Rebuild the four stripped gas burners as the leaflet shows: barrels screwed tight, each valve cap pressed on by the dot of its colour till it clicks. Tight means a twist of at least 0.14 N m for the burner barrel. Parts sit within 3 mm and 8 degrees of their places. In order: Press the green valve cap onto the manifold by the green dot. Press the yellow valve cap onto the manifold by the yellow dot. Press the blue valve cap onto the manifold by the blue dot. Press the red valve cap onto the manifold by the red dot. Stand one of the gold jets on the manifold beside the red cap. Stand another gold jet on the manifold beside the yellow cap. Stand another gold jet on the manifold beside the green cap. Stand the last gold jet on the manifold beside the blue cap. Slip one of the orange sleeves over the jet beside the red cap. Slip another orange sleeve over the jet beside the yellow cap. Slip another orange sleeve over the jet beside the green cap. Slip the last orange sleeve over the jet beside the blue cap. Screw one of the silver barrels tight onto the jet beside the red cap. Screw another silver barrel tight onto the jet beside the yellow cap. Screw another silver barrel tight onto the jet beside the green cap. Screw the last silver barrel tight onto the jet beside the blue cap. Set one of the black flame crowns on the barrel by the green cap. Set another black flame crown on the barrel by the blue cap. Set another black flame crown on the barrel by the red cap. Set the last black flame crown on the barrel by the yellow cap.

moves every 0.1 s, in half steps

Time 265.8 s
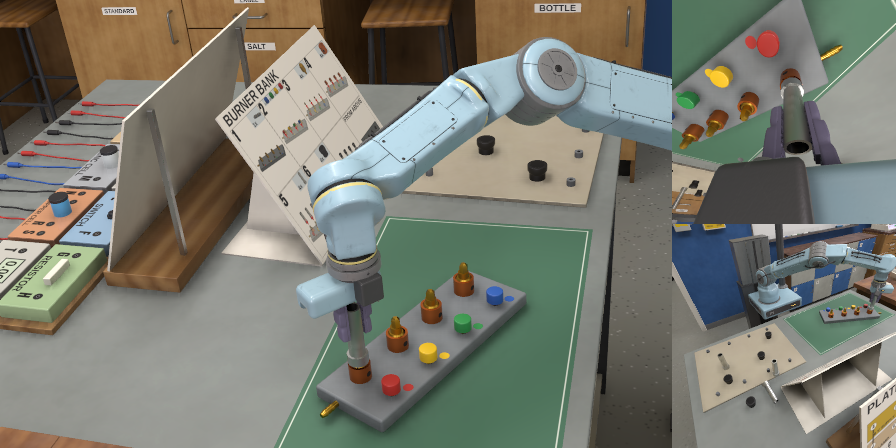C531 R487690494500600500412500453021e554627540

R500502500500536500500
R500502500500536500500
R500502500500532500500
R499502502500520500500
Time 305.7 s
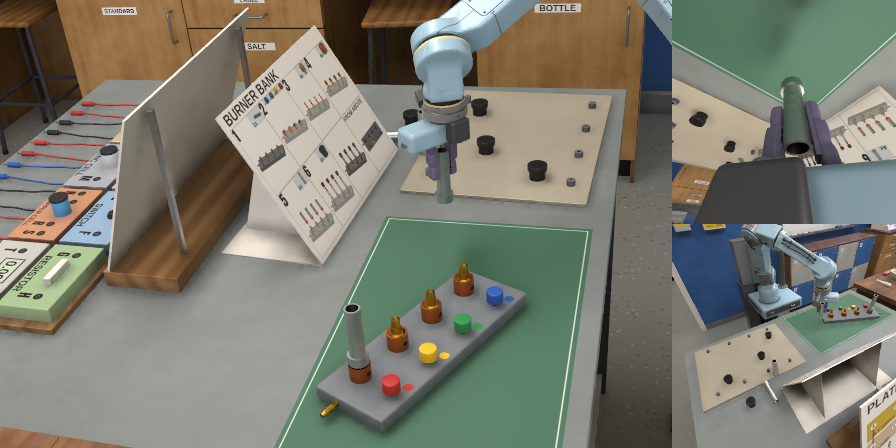C531 R525678576500600500413500450022e594596600

R464498406500464500500
R465498408500462500500
R465500408500462500500
R465500408499464502500
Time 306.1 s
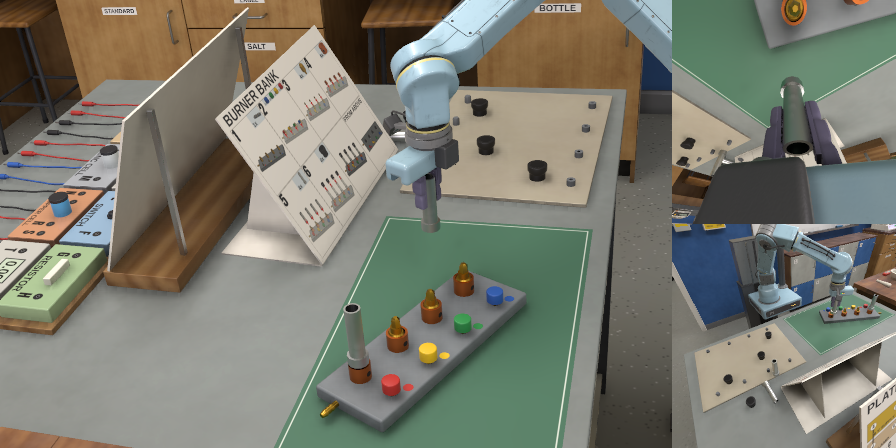C531 R517678555500600500431500428022e583600591

R463500407499464502500
R462498409500462500500e446530452
R463500412500462500500
R461502410500464500500
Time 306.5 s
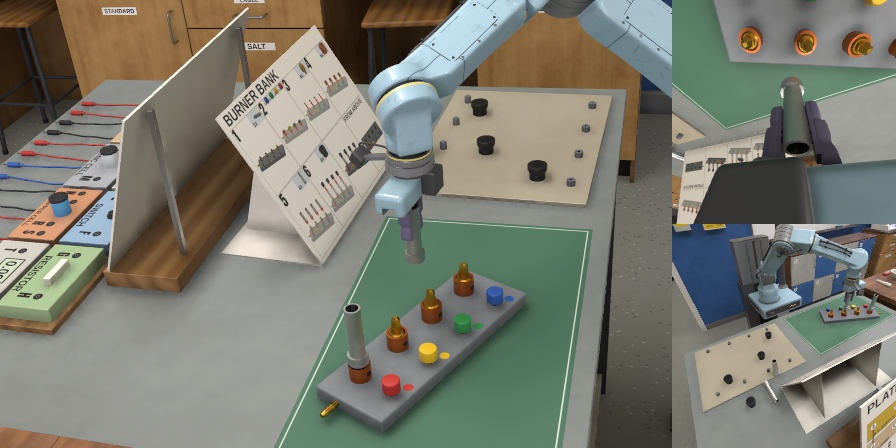C531 R508678533500600500457500410022e571606579

R463500414500466500500
R467500419499466502500
R474502437499468502500
R482506453500474500500
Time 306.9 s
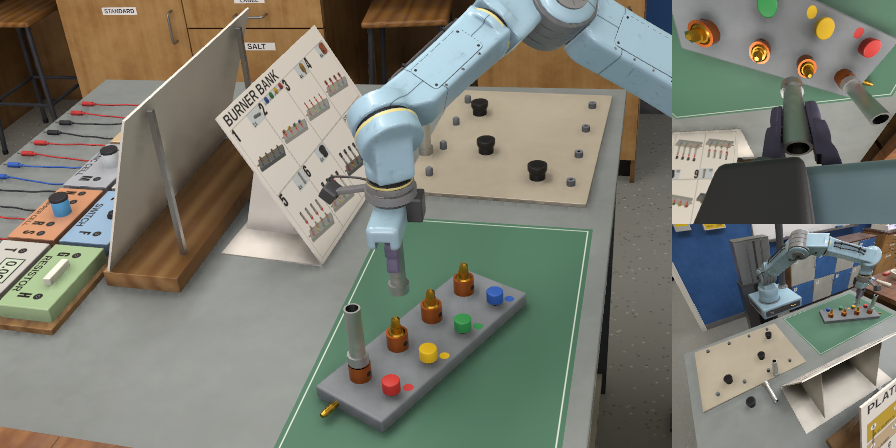C531 R501679516500600500481500402022e563612566

R487514466500486500500
R491524474
R495526487e485522497
R498522496e489516505
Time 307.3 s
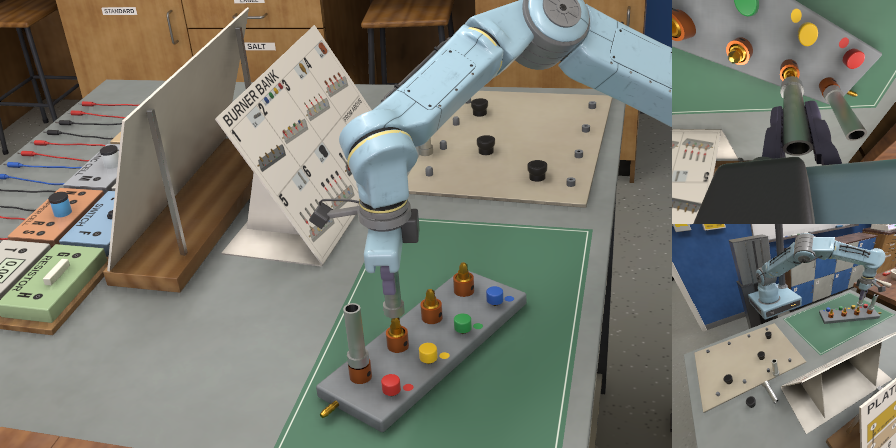C531 R498682510500600500487500401022e559617562

R500512503
hold
hold
hold
R500504500
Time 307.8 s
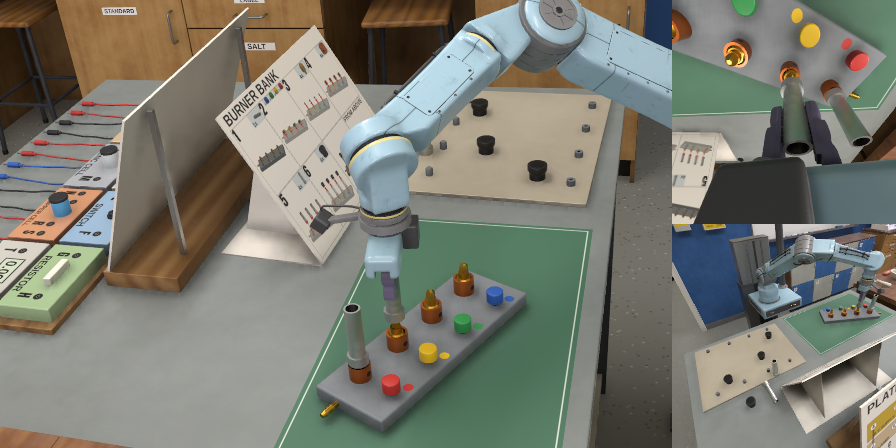C531 R498685510500600500487500401022e559617563

R500508500
R500512500
R500510500
R500508500
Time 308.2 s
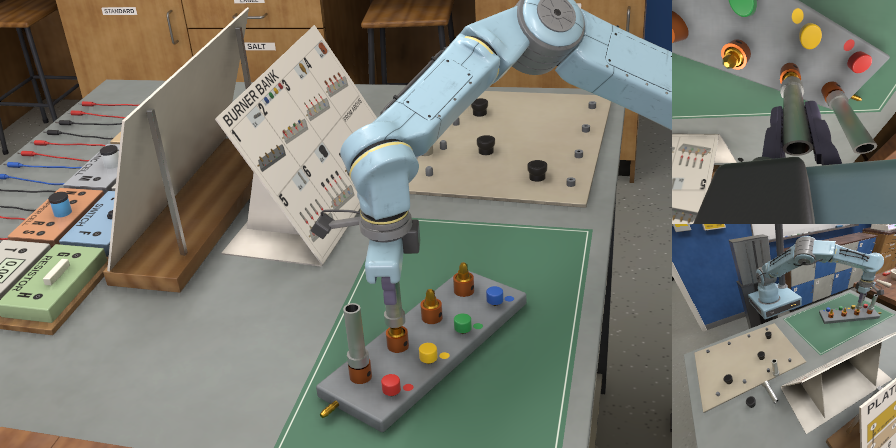C531 R498687510500600500487500401022e558618563

R500508500
R500506500
R500506500
R501506498
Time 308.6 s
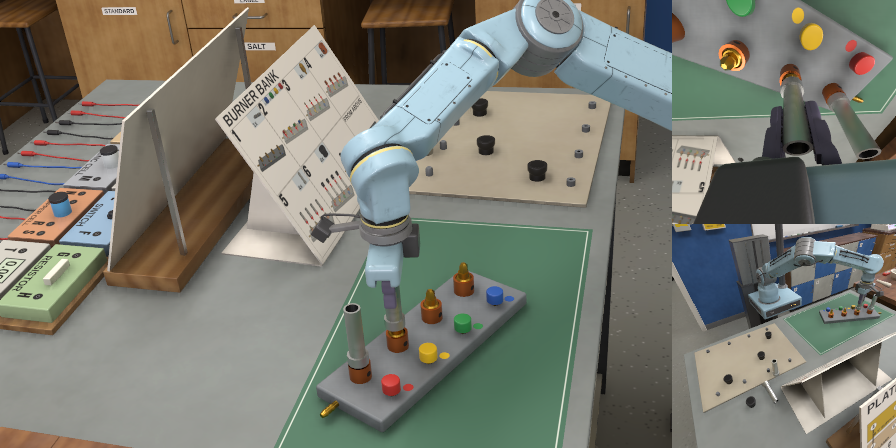C531 R498688510500600500487500401022e558619563

hold
R500504500
R500504500
hold
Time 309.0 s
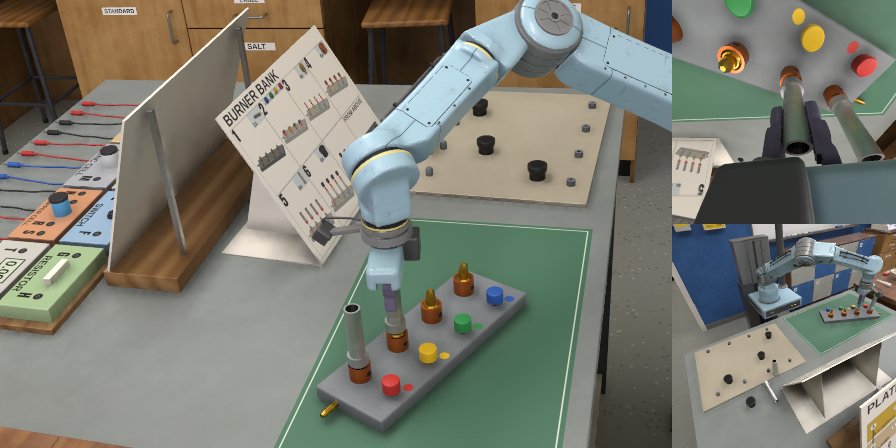C531 R498689510500600500487500401022e558619563

hold
R501502498500516500500
R503502500500532500500
R503502500500538500500
